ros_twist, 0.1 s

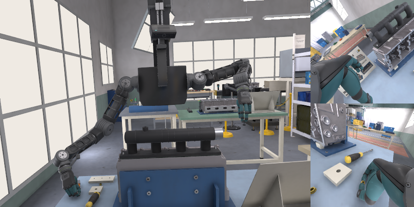R 500 -463 -3, -7 40 -91, 97 25 4, 2, tips 18 33 106, 18 57 108, 7 44 69, -10 41 61. L 431 397 348, 0 -1 -100, -99 17 0, 80, tips 15 1 124, 23 -95 125, 6 -95 126, -10 -40 66. Base. Camera 1544 -35 583, -99 -1 -12, -1 100 -5

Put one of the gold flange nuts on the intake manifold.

right_twist: {linear: {x: -0.003, y: 0.003, z: 0.017}, angular: {x: 0.00, y: 0.00, z: 0.00}}
right_gripper: {position: 0.000}
right_thumb: {thumb_x: 0.005, thumb_y: 0.017, thumb_z: -0.007}
right_index: {index_x: 0.000, index_y: 0.000, index_z: 0.000}
right_middle: {middle_x: 0.000, middle_y: 0.000, middle_z: 0.000}
right_ring: {ring_x: 0.000, ring_y: 0.000, ring_z: 0.000}
left_twist: {linear: {x: 0.000, y: 0.000, z: 0.000}, angular: {x: 0.00, y: 0.00, z: 0.00}}
left_gripper: {position: 0.080}
left_thumb: {thumb_x: 0.000, thumb_y: 0.000, thumb_z: 0.000}
left_index: {index_x: 0.000, index_y: 0.000, index_z: 0.000}
left_middle: {middle_x: 0.000, middle_y: 0.000, middle_z: 0.000}
left_ring: {ring_x: 0.000, ring_y: 0.000, ring_z: 0.000}
cmd_vel: {linear: {x: 0.000, y: 0.000}, angular: {z: 0.00}}
